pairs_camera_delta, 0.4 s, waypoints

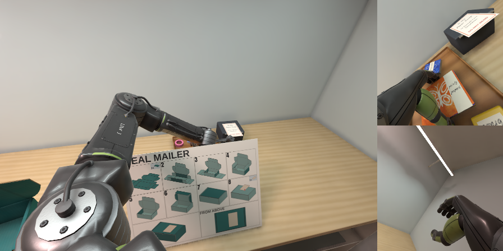R 506 232 50, 14 -17 98, 7 -98 -18, 44, tips 14 17 124, 21 77 125, 4 77 125, -12 77 122, -27 80 109. L 66 147 811, 0 81 59, 15 59 -80, 96, tips 15 13 122, 21 -108 122, 4 -110 123, -12 -110 119, -28 -108 100. Base. Head 49 36. Camera 1457, 0 -81 -58

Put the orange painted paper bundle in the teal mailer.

R: position x=+0 y=+0 z=+0 grip=+1 thumb thumb_x=+0 thumb_y=+0 thumb_z=+0 index index_x=+0 index_y=+0 index_z=+0 middle middle_x=+0 middle_y=+0 middle_z=+0 little little_x=+0 little_y=-1 little_z=+0 | L: position x=+0 y=+1 z=+0 rotation rx=-0.1 ry=+0.1 rz=+0.1 grip=-10 thumb thumb_x=+0 thumb_y=-14 thumb_z=+3 index index_x=+0 index_y=+6 index_z=+2 middle middle_x=+0 middle_y=+3 middle_z=+0 ring ring_x=+0 ring_y=+2 ring_z=+1 little little_x=+0 little_y=+2 little_z=+2 | base forward=+0 left=+0 turn_left=+0.0
